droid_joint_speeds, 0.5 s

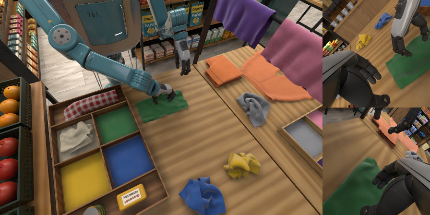R joints 74 -11 -82 37 95 -53 -55, 528 130 795, 0 0 -100, 0 100 0, 50, tips 15 14 124, 21 79 125, 4 79 125. L joints 11 17 0 134 14 -95 12, 442 265 871, 5 0 -100, -100 0 -5, 36, tips 15 -21 124, 21 -72 125, 4 -72 125. Torso joints 275. Base. Camera 889 -71 1379, -47 26 -85, 42 91 4

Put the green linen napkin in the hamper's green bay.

[-0.07, -0.12, 0.07, -0.30, 0.04, 0.01, -0.24, 0.48, 0.000, 0.000, 0.000, 0.000, 0.000, 0.000, 0.000, 0.000, 0.000, 0.00, 0.00, 0.00, 0.00, 0.00, 0.00, 0.00, 0.63, 0.000, 0.000, 0.000, 0.000, 0.000, 0.000, 0.000, 0.000, 0.000, 0.000, 0.000, 0.000, 0.000]
